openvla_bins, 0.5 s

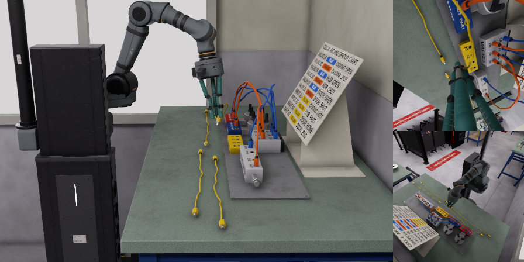R 74 -61 1785, 16 98 11, 92 -19 34, 18. Base. Camera 1444, -1 -96 -29

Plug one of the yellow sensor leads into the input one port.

135 129 135 171 180 96 0 128 128 128
